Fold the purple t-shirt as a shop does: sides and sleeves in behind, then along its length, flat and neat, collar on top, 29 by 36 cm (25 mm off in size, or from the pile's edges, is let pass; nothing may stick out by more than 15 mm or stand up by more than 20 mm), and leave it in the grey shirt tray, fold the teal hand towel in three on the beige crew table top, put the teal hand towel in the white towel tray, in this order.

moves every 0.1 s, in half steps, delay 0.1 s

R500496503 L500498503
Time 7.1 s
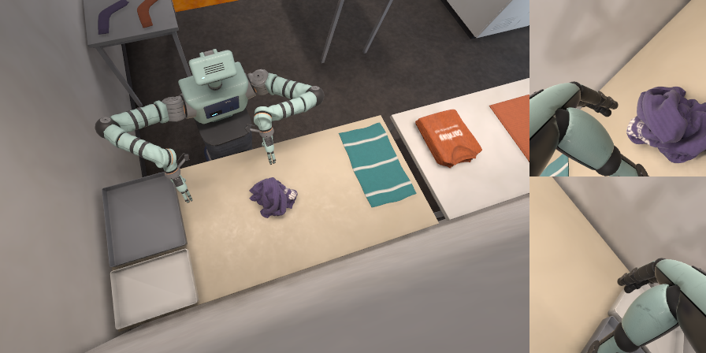C570 R422783334500600500539500408080t513490603i518589604m503590605e346737389 L516779380500600500461500592080t513510603i518411604m503411605e570746441

R521508509500496500500t500503501i500498501m500499500 L518500508500504500500
R551528520500492500500t500508502i500495501m500497500 L545502519500512500500
R570538527500490500500t500503501i500498501m500499500 L563506525500516500500
R577540529500490500500i500499500 L567508527500518500500
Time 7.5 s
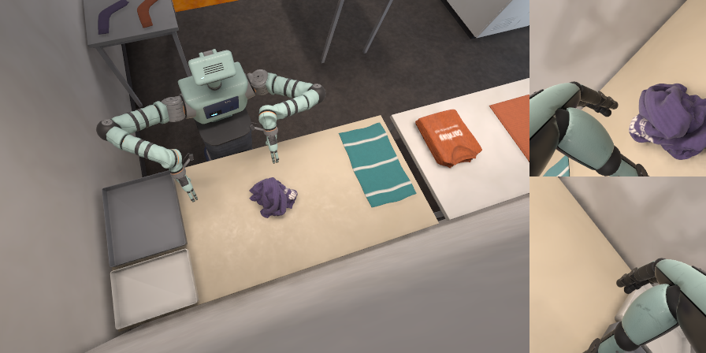C570 R431788337500600500544501410079t513495605i518585605m503588605e351735384 L523781383500600500468500595080t513510603i518411604m503411605e575751449

R576540527500490500500t500501500i500499500m500499500 L567506527500518500500
R572542528499490498500t500500499i500499500m500499500 L565506526500516500500
R570542527499488498500t500501500i500499500e566496457 L561506525500516500500
R570540527500488500500t500506501i500495501m500498500 L561506525500516500500
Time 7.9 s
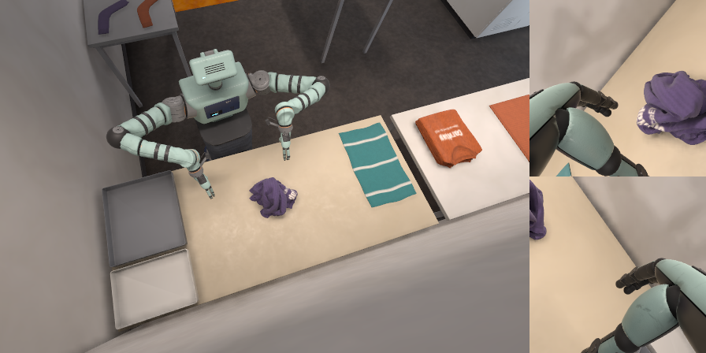C570 R448798343499600500551500414078t513495604i518584605m503587605e365733374 L538783388500600500481500598080t513510603i518411604m503411605e581756467

R570540527500490500500t500501500i500498500m500497500 L563506525500518500500
R573542527500490497500t500504500i500498500m500499500 L563506525500518500500
R573542527500488497500t500513501i500493501m500496501 L563506525500516500500
R570540527499488498500t500499500i500501500m500499500 L563506525500516500500
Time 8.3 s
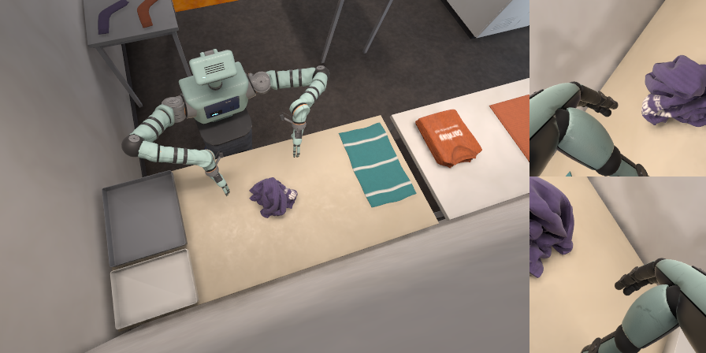C570 R464808349499600500558501418069t513501605i518580606m503585605e381736365 L553785393499600500494500600080t513510603i518411604m503411605e582755483

R569540525499490498500t500507500i500495500m500496500 L563506525500518497500
R569540525499490498500t500495499i500501499m500499500 L561506525500518497500
R569542525500488500500i500501499 L561506525500516500500
R570542524502488499500t500505500i500497500m500496500 L561506525500516500500
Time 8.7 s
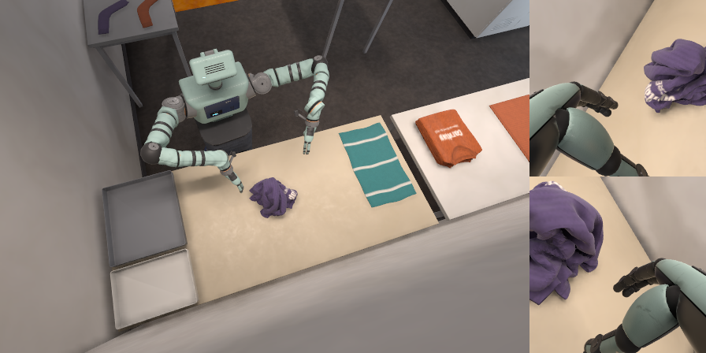C570 R480818354499600500565501424066t513501605i518578605m503582606e399742361 L567787399499600500508500600080t513510603i518411604m503411605e579751495

R551528517500492497500t500499500i500500499m500498500 L544502518500514500500
R519510507t500503500i500497500m500499500 L518498508
Rt500496500i500502500m500499500
Rt500497499 L494496502
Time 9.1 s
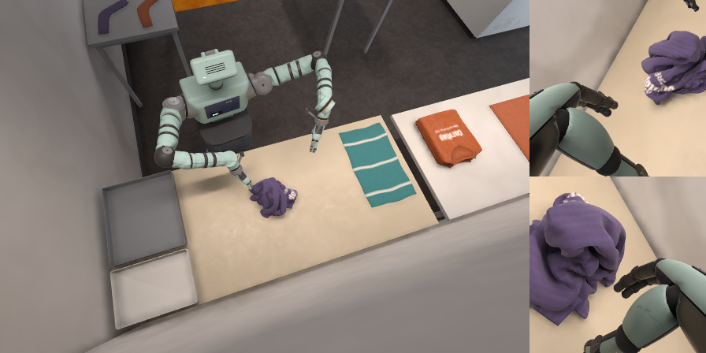C570 R488823357500600500567501426062t513503605i518577605m503580606e406745360 L573787401499600500514501599080t513510603i518411604m503411605e578749497

R496496501
hold
R498496501t500499500
R497494503 L495496504
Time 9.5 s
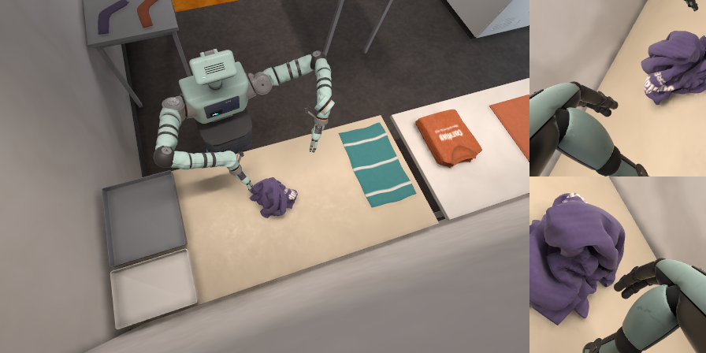C570 R488822357500600500567500426066t513500604i518578605m504579606e406745360 L573787401499600500514500599080t513510603i518411604m503411605e578749497

R496494501
hold
hold
hold
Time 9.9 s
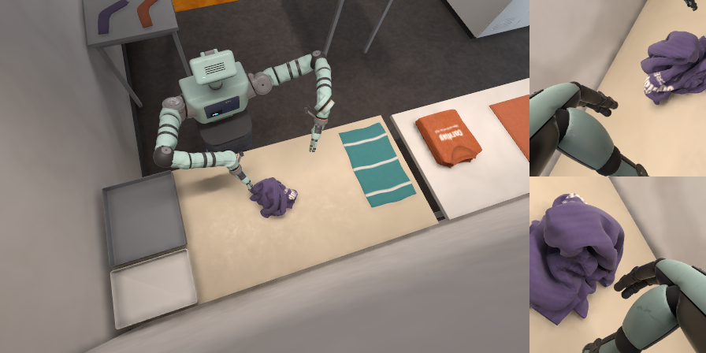C570 R487822357500600500567500426066t513500604i518578605m504579606e406745360 L573787401499600500514500599080t513510603i518411604m503411605e578749497

R510532499500512500500t500503500i500497500m500497500 L498498501
R521568497500526500500t500505501m500499500
R524576498500530500500t501517500i500490500m500495499
R521568497499530498500t500504500i500497500m500496500
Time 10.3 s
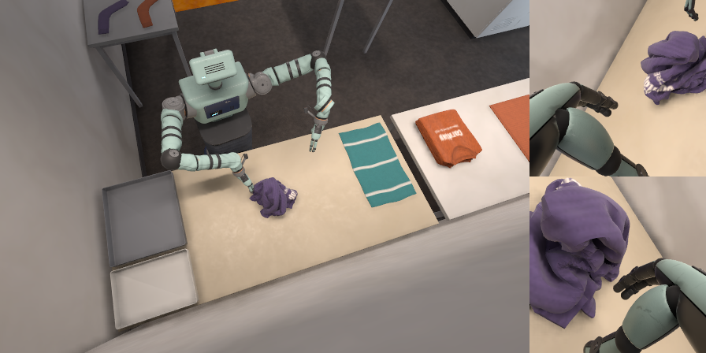C570 R491834356499600501555501417057t513506605i518574605m504577605e415753359 L573787401499600500514500599080t513510603i518411604m503411605e578749497

R514558498497530500500t500501499i500496500m500495500
R508550501497530500500t499499499i500498500m500495500
R504542502499522498500t500507500i500495500m500498500
R500536503500512500500t500501500i500499500m500498500
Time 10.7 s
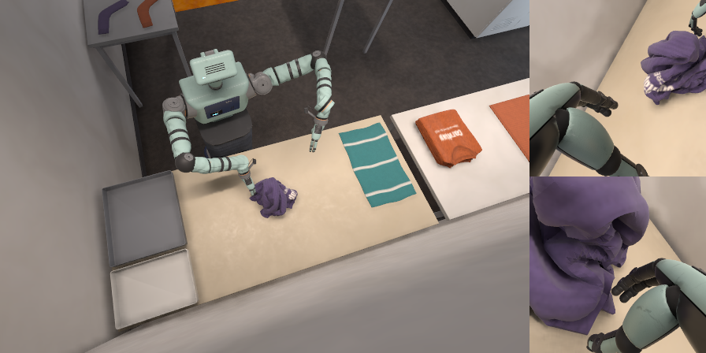C570 R494846356500600500537500407047t513510604i518569605m504571605e424762361 L573787401499600500514500599080t513510603i518411604m503411605e578749497

R498530501500508500500m500498500
R498526501499506498500t500498500i500501500
R498520501499506498500
R498514501500508500500
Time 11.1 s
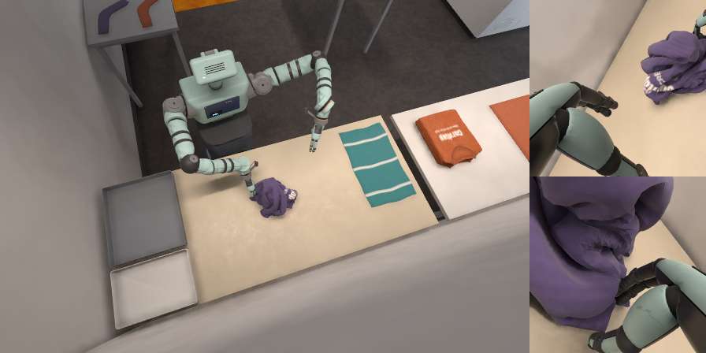C570 R495852356500600500532500405046t513510604i518569605m504569605e427767361 L573787401499600500514500599080t513510603i518411604m503411605e578749497

hold
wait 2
Ri500499500
hold
R498500501
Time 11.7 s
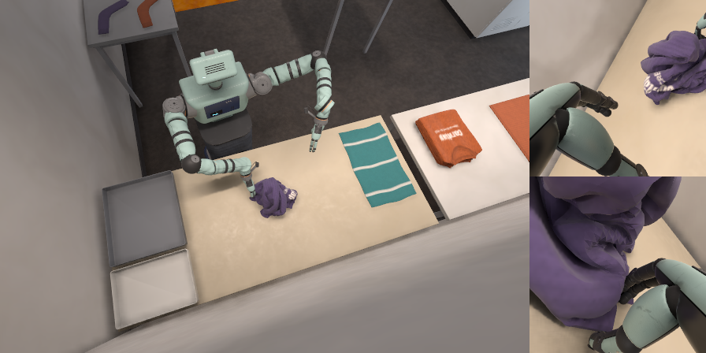C570 R495853356500600500529500404046t513510605i518568605m504569605e428768362 L573787401499600500514500599080t513510603i518411604m503411605e578749497

R498502501
R498504501
R497504500
hold
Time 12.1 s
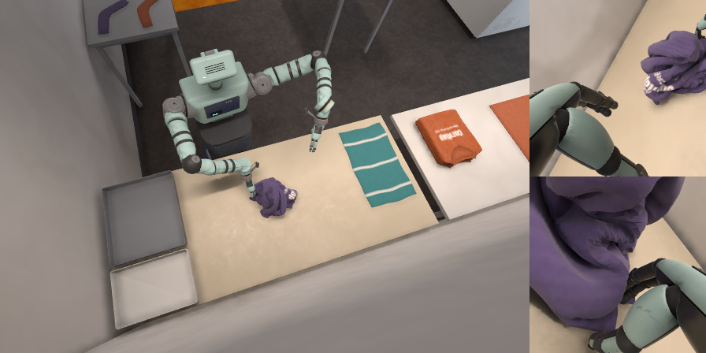C570 R495854356500600500529500404046t513510605i518568605m504569605e428768362 L573787401499600500514500599080t513510603i518411604m503411605e578749497

hold
Rt500503500i500498500m500497500
Rt500507500i500495500m500498500
R497500503t500502500i500498500m500498500
Rt500508499i500494499m500497499
Rt500498500i500499500m500499500
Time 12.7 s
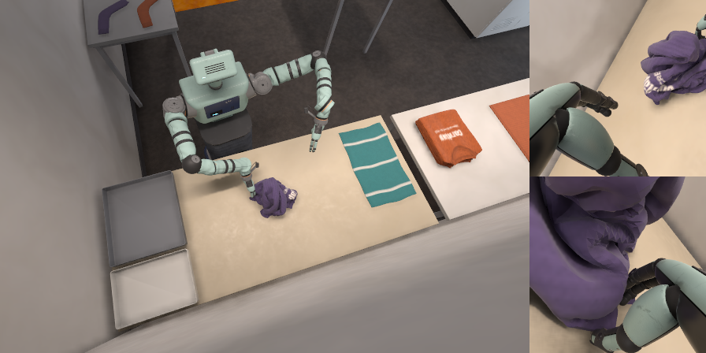C570 R495854356500600500529500404040t513514605i518566605m504567605e428768362 L573787401499600500514500599080t513510603i518411604m503411605e578749497

Rt500501500i500498500m500498500
Rt500503500i500497500
Rt501512498i500492499m500496499
Rt501519496i500487498m500494499
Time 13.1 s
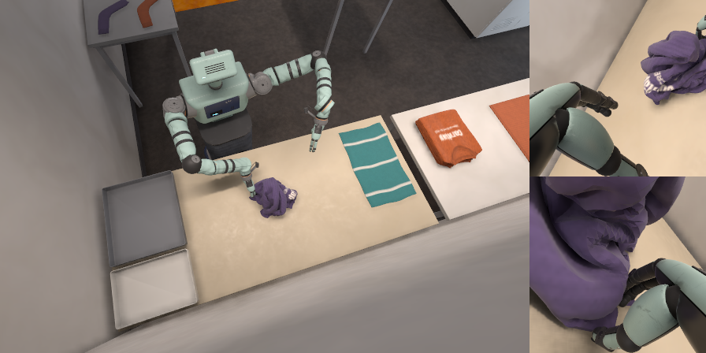C570 R495854356500600500529500404031t513519604i518562605m504564605e428768362 L573787401499600500514500599080t513510603i518411604m503411605e578749497

Rt501519495i500487498m500493499
Rt501514496i500489498m500493499
Rt500506498i500495499
Rt500499501i500499500m500497500
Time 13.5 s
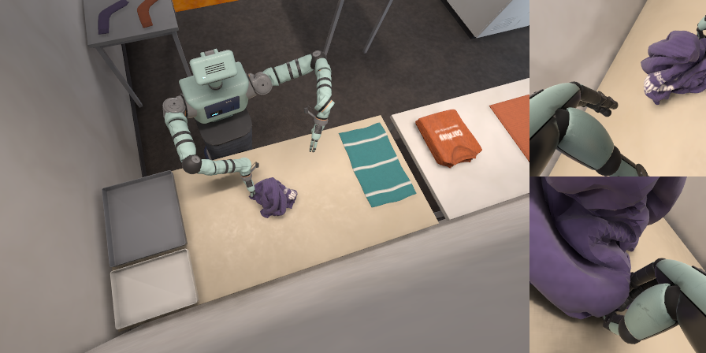C570 R495855356500600500529500404005t514536600i518551603m504556604e428769362 L573787401499600500514500599080t513510603i518411604m503411605e578749497

Rt500499501i500498500m500498500
hold
Rt500503500i500496500m500497500
Rt501511496i499491497m500495499
Rt502515493i499488495m500494498
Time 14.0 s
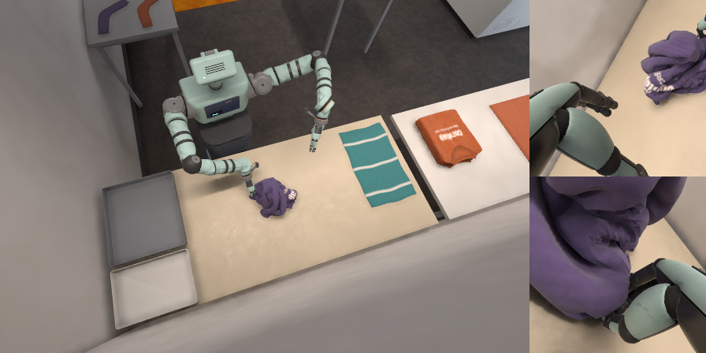C570 R495855356500600500529500404002t514536601i518549604m504552603e428768362 L573787401499600500514500599080t513510603i518411604m503411605e578749497

Rt503522488i499483492m500492497
Rt503522488i499482492m500493498
Rt503522488
Rt504522487i497480491m500496499
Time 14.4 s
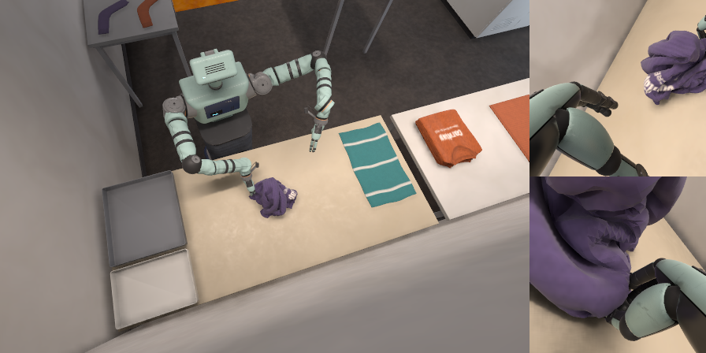C570 R495855356500600500529500404000t512542599i521548604m504545601e428768362 L573787401499600500514500599080t513510603i518411604m503411605e578749497

Rt504519489m500496499
Rm500495498
Rt505519489i496481491m501494498
hold
Ri497480490
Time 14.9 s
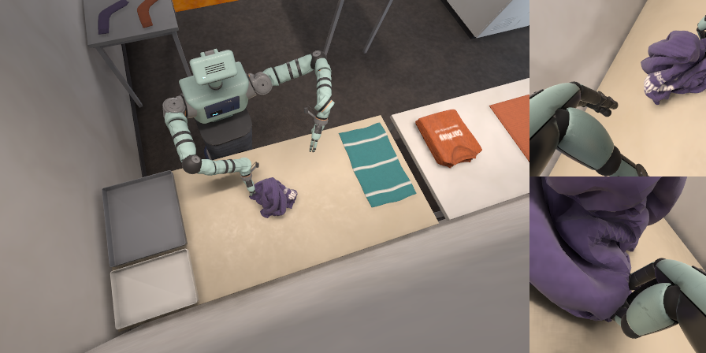C570 R495855356500600500529500404000t511543599i519548604m503545602e428768362 L573787401499600500514500599080t513510603i518411604m503411605e578749497

Rt506520488i498479489m500493497
hold
Ri498478489
hold
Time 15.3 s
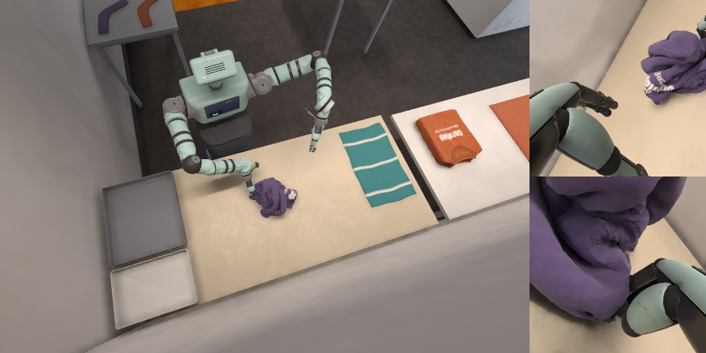C570 R495855356499600500529500404000t510543600i519548605m503545602e428768362 L573787401499600500514500599080t513510603i518411604m503411605e578749497

Rm501493497
Rt507521487m501493497
R497494500
R492476499
R486456499i497477488m501493497
R483448499
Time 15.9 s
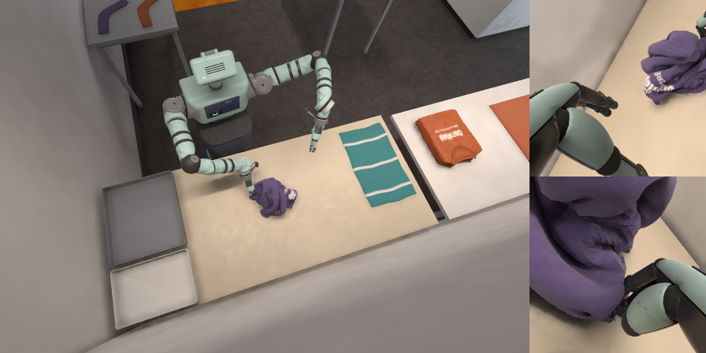C570 R493850355500600500529500404000t510543600i519548605m502544603e426765361 L573787401499600500514500599080t513510603i518411604m503411605e578749497

R482446497
R482446497t506522487m502493497
R483446499
R483446499t506522486
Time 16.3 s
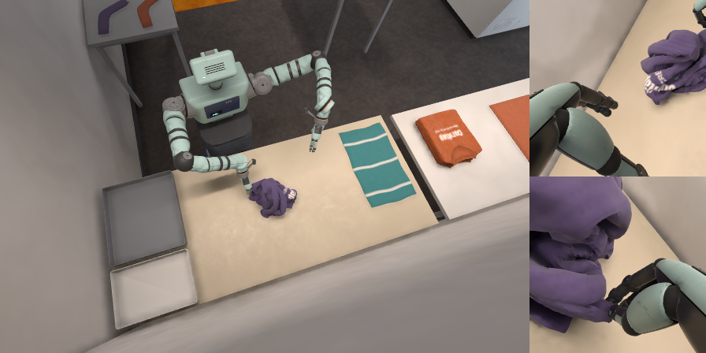C570 R490837355500600500529500404000t511543600i520547605m504544603e421755360 L573787401499600500514500599080t513510603i518411604m503411605e578749497

R485450497m501492496
R489470499
hold
R497496500
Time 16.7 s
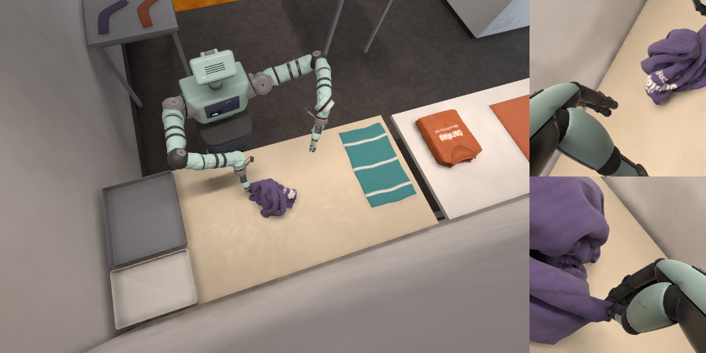C570 R488832354500600500529500404000t511543600i520547605m505545604e418751360 L573787401499600500514500599080t513510603i518411604m503411605e578749497

hold
hold
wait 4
Le505512496
Le509528492
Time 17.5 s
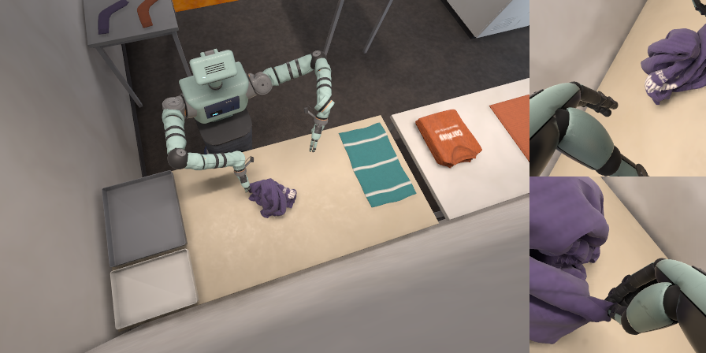C570 R488832354499600500529500404000t511543600i520547605m505545604e418751360 L573787401499600500514500599080t513510603i518411604m503411605e578749497

Le512538492
Le514548488
L497496503e515562484
Le516576476
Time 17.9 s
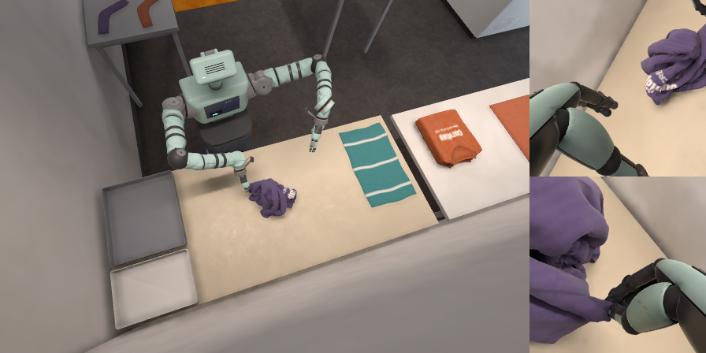C570 R488832354500600500529500404000t511543600i520547605m505545604e418751360 L573787401499600500514500599080t513510603i518411604m503411605e580759496

Le514584470
R498496501 Le508582464
R499476498496498498500 L497496503499502498500e503564473
R500438497492496497500 L495492504497506500500e500532482
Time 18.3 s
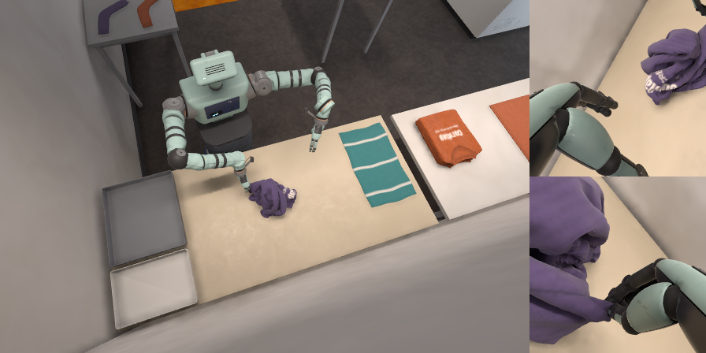C570 R488831354500600500530500404000t511543600i520547605m505545604e418749361 L573787401499600499514501599080t513510603i518411604m503410605e582775490

R499416498490496495500 L492490507497508503500
R497408497488496495500 L492488507494508502500
R499410496489496496500 L494490505494508502500
R500410494489496496500 L494490505497510503500
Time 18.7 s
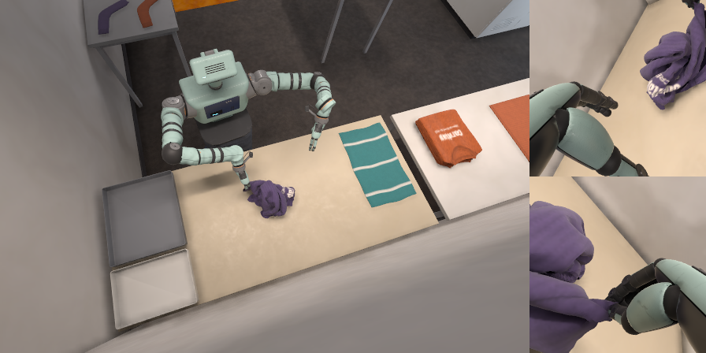C570 R489814353504600491532491406000t511543601i520547605m505545604e413737364 L572786402497600496519505598080t513510603i518411604m503410605e582778490

R499410496489494496500 L494490505497510503500
R497410497489494496500 L494490505494508502500
R499410498488496495500 L494490505494508502500
R499410498488496495500 L494490505494508502500
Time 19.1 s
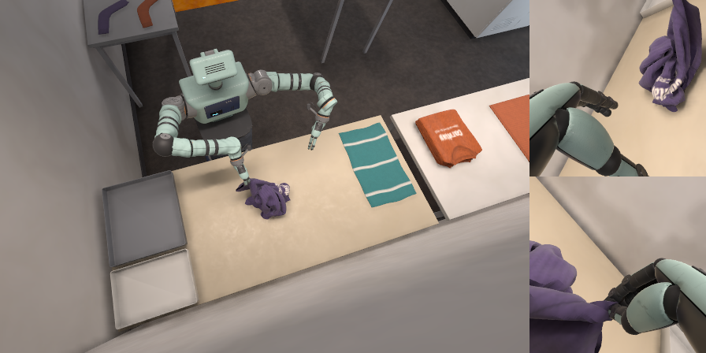C570 R489791351508598482536480409000t511543601i520547605m505545604e408727368 L572784403494600492527509596080t513510603i518411604m503410605e582780490

R499410498489496496500 L495492507495508504500
R497410497488496495500 L497490505495508504500e498522489
R497412497488494495500 L495490504494508502500
R496414498488494495500 L493490504496508501500
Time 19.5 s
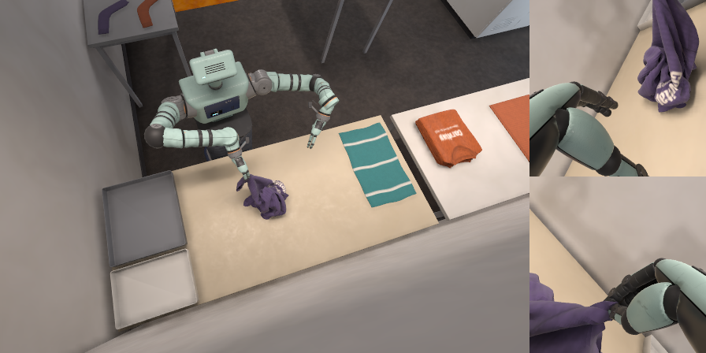C570 R489774350512596475538472412000t511543601i520547605m505545604e402719373 L571783403491599489532514594080t513510603i518411604m503410605e582784489

R496414501488496495500 L494490505497510503500
R497414503488496495500 L494490505495510504500
R497412500489496496500 L494490505494508502500
R497412500489496496500 L495490507494508502500
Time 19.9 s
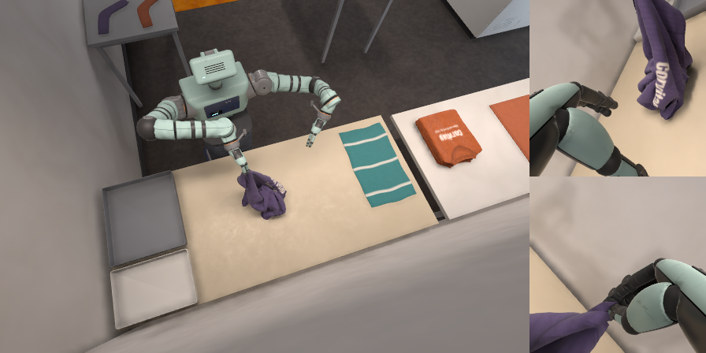C570 R490753350516593466541462417000t511543601i520547605m505545604e398713378 L570781404488598485538518590080t513510603i518411604m503410605e581785489

R495414504486494493500 L495490507495508504500
R493414504484496490500 L495492504495508504500
R493412504485496489500 L494490505494508502500
R493410504485496489500 L494490505494508502500
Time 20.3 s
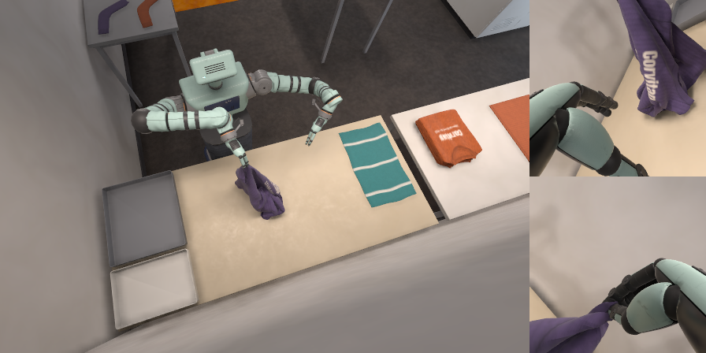C570 R489736350522588458541452422000t511543601i520547605m505545604e394709382 L570780405485597482543522587080t513510603i518411604m503410605e581787489

R491410505484498490500 L494490505494510502500
R491408505484496490500 L495490504494510502500
R491408505482496489500 L495490504495508504500
R490408506482498489500 L494490505497508503500
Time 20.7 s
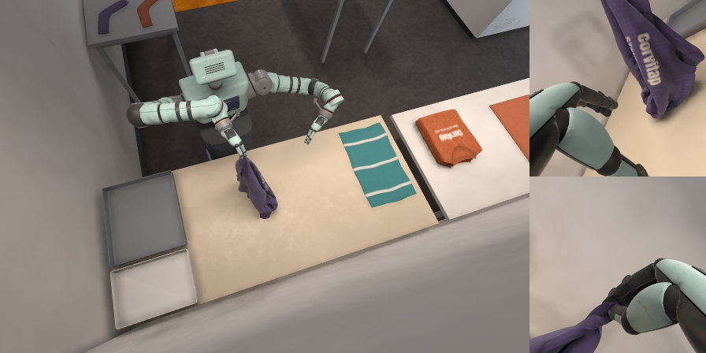C570 R488716350530581449539441430000t511543601i520547605m505545604e391705387 L569778405482596479548527583080t513510603i518411604m503410605e581788488

R488406508484498490500 L494490505496508501500
R488406508484496490500 L494490505494508502500
R490406506482496489500 L494490505495508504500
R490408506482496489500 L497490505495508504500
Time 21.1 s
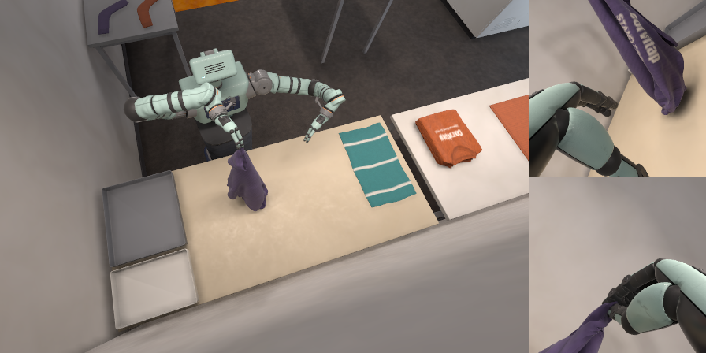C570 R487693351538570439535428440000t511543601i520547605m505545604e390703390 L568777406478595477553532578080t513510603i518411604m503410605e581789487

R488412508482496489500 L497492505494510502500
R487414506482496489500 L494492505494510502500
R487414506482496489500 L494490505494508502500
R490416506482498489500 L494490505495508504500
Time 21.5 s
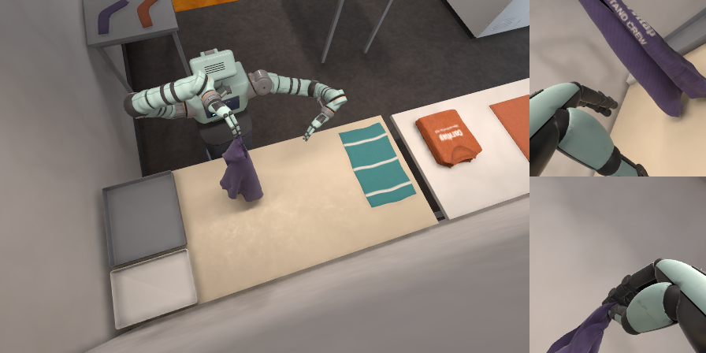C570 R485674352545558433531419450000t511543601i520547605m505545604e391701393 L568775407474593474558536573080t513510603i518411604m503410605e581790487

R491418508484498490500 L494490505495508504500
R490422506482496489500 L495490504494508502500
R490426506482496489500 L495490504494508502500
R488430505482496489500 L494490505495510504500
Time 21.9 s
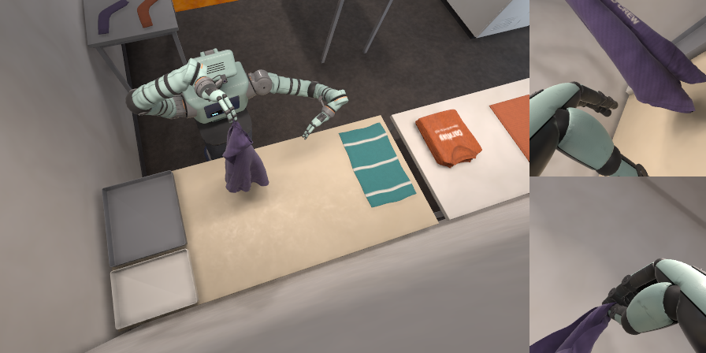C570 R484656353551546427526411461000t511543601i520547605m505545604e394699395 L567774408470591472561541568080t513510603i518411604m503410605e580791485

R490434503482496489500 L494490505497510503500
R493438504482496489500 L494490505496508501500
R494442505482496489500 L495490504494508502500
R493448504482496489500 L495490504494508502500
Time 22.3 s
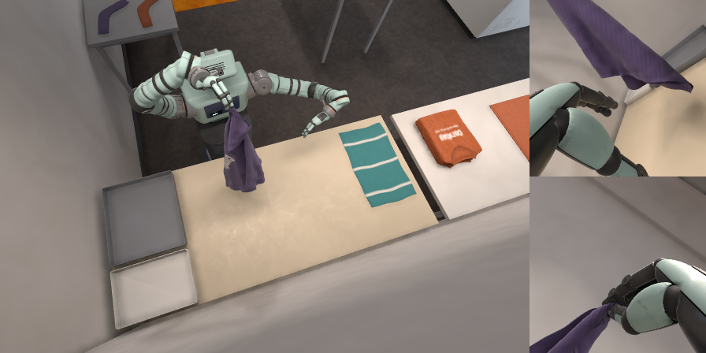C570 R483644353556534424520406472000t511543601i520547605m505545604e397698396 L567772408467590472565544562080t513510603i518411604m503410605e580791484

R494454502485498489500 L494490505495508504500
R494458502489500491500 L494492505495508504500
R495462504491500492500 L494492505494508502500e498512483
R497466503489500493500 L494490505494508502500e496518474
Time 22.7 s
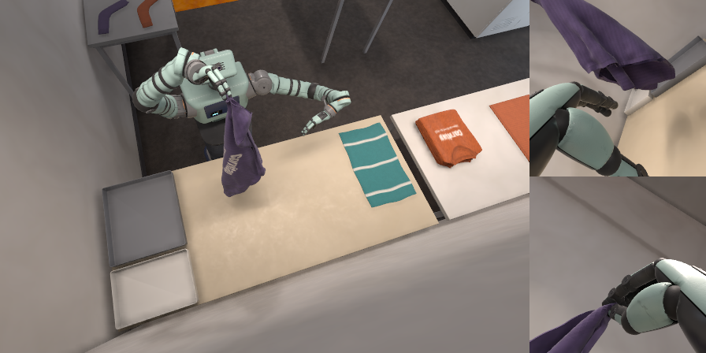C570 R483633353559522422513403482000t511543601i520547605m505545604e401698397 L566771409462588470568548556080t513510603i518411604m503410605e580792483

R496474501492500494500 L495492504497508503500e496512477
L496494501498504501500
L496496501
R494498502499500498500
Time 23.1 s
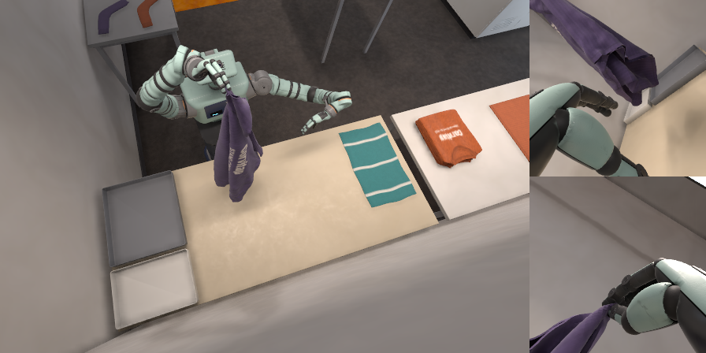C570 R483630353559518421511402485000t511543601i520547605m505545604e402698397 L566770409460586470569550552080t513510603i518411604m503410605e580794480

hold
hold
hold
hold
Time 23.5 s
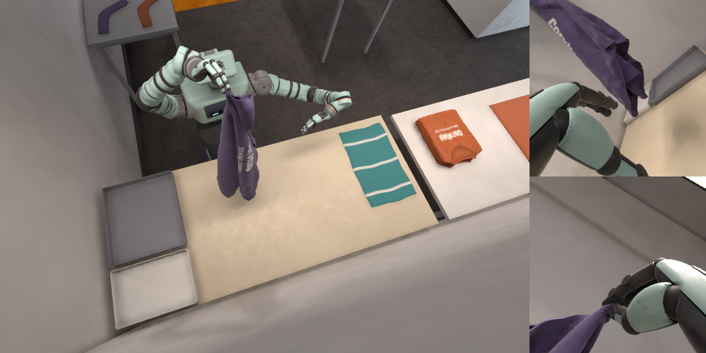C570 R483630353559518421511402486000t511543601i520547605m505545604e402698397 L565770409460586470569550552080t513510603i518411604m503410605e580794480

R493496504 L496494501
hold
hold
L497496503
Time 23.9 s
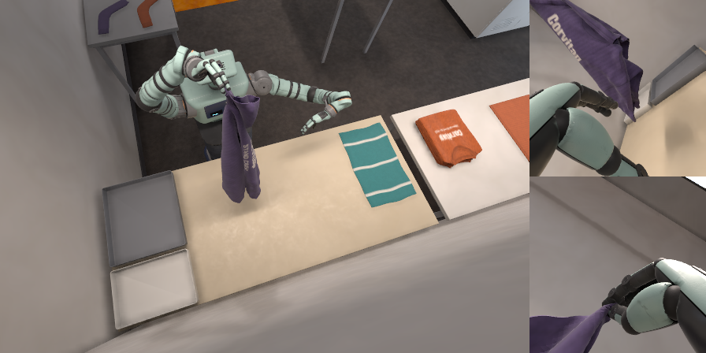C570 R483630353559518421511402486000t511543601i520547605m505545604e402698397 L565770409460586470569550552080t513510603i518411604m503410605e580794480

hold
hold
hold
hold
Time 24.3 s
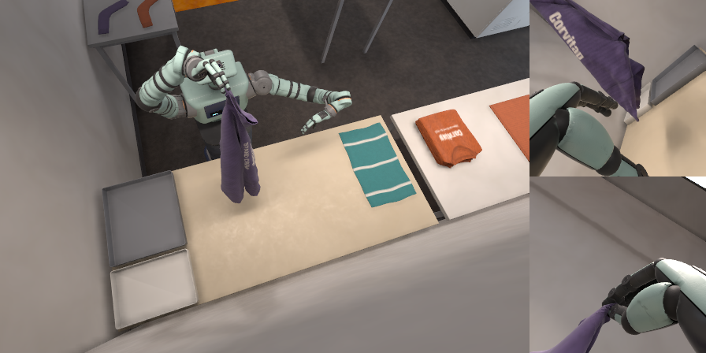C570 R483630353559518421511402486000t511543601i520547605m505545604e402698397 L565770409460586470569550552080t513510603i518411604m503410605e580794480

hold
hold
hold
hold
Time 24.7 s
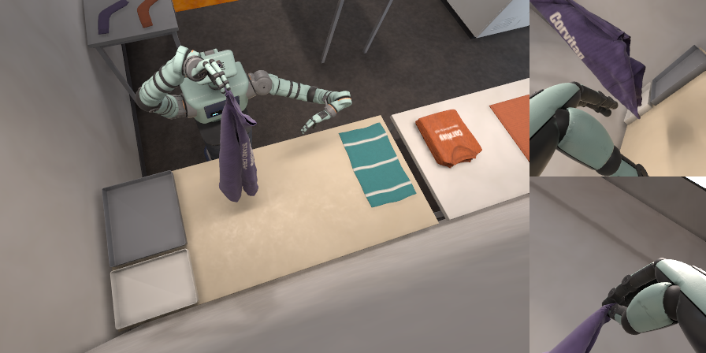C570 R483630353559518421511402486000t511543601i520547605m505545604e402698397 L565770409460586470569550552080t513510603i518411604m503410605e580794480

hold
hold
hold
hold
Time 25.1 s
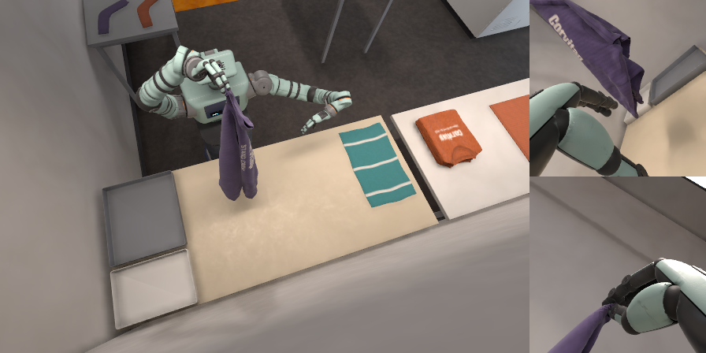C570 R483630353559518421511402486000t511543601i520547605m505545604e402698397 L565770409460586470569550552080t513510603i518411604m503410605e580794480

hold
hold
hold
hold
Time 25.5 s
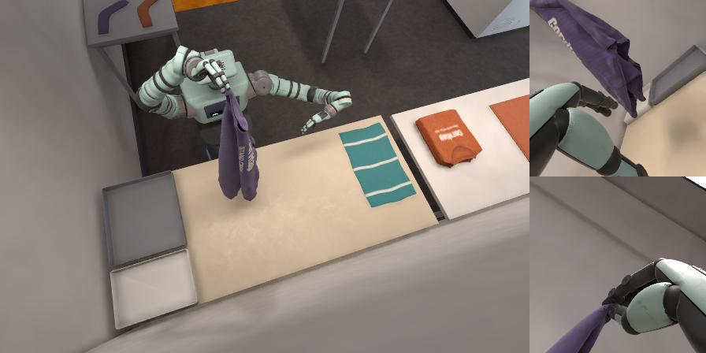C570 R483630353559518421511402486000t511543601i520547605m505545604e402698397 L565770409460586470569550552080t513510603i518411604m503410605e580794480

hold
hold
hold
hold
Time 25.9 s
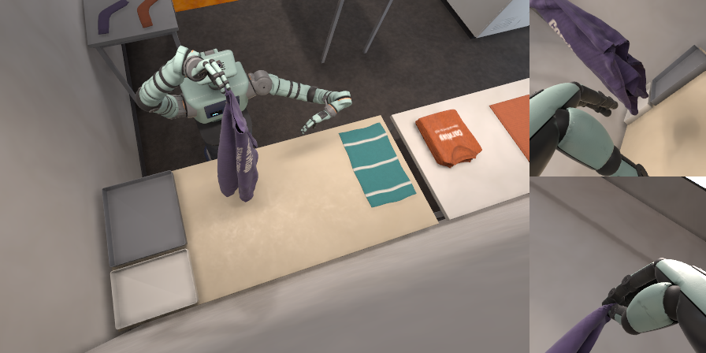C570 R483630353559518421511402486000t511543601i520547605m505545604e402698397 L565770409460586470569550552080t513510603i518411604m503410605e580794480

hold
hold
hold
hold
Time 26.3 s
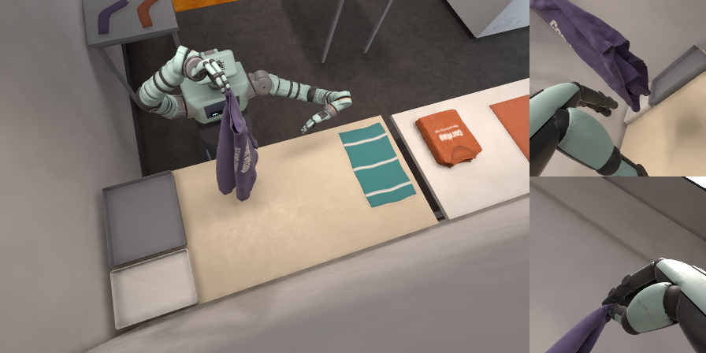C570 R483630353559518421511402486000t511543601i520547605m505545604e402698397 L565770409460586470569550552080t513510603i518411604m503410605e580794480

hold
hold
hold
hold
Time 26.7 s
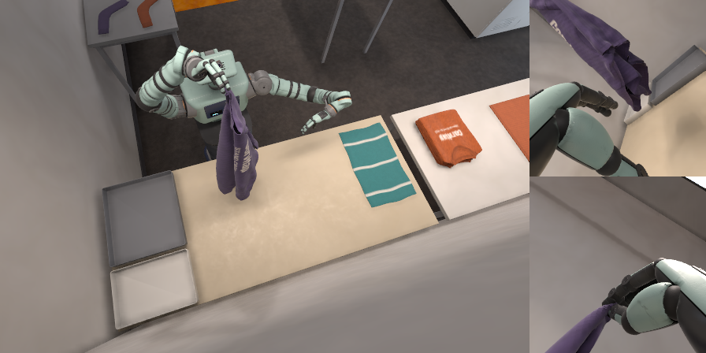C570 R483630353559518421511402486000t511543601i520547605m505545604e402698397 L565770409460586470569550552080t513510603i518411604m503410605e580794480

hold
hold
hold
hold
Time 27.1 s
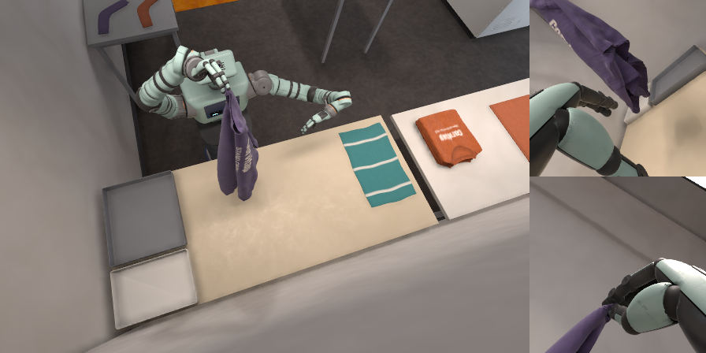C570 R483630353559518421511402486000t511543601i520547605m505545604e402698397 L565770409460586470569550552080t513510603i518411604m503410605e580794480

hold
hold
hold
hold
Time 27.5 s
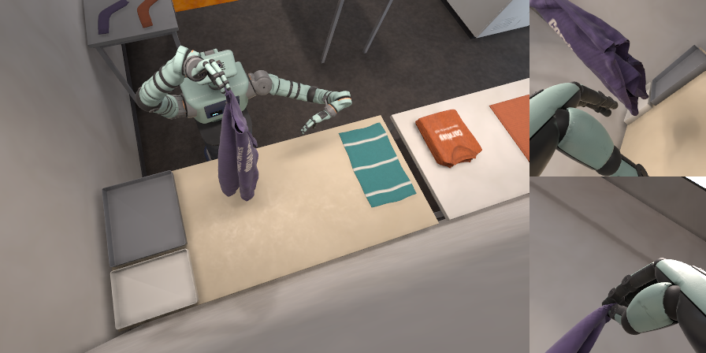C570 R483630353559518421511402486000t511543601i520547605m505545604e402698397 L565770409460586470569550552080t513510603i518411604m503410605e580794480

hold
hold
hold
hold
